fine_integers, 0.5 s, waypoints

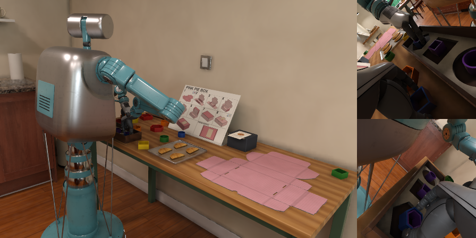R 262 -64 30, 0 -1 -100, -1 100 -1, 22, tips 15 21 124, 15 71 125, 7 45 62. L 377 101 24, 0 0 -100, 14 99 0, 35, tips 15 -13 125, 15 -81 126, 6 -44 74. Base. Camera -640 -1313 562, 70 66 -28, 70 -72 4
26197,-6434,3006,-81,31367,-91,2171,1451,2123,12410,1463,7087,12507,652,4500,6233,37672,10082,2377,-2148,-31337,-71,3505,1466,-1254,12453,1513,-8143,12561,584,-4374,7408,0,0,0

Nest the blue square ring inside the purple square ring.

26185,-6428,3016,-91,31359,-86,2356,1451,2023,12410,1463,7187,12507,655,4503,6223,37673,10088,2377,-2148,-31337,-72,1446,1470,-2675,12460,1514,-6524,12568,578,-4371,7360,-2,-22,0
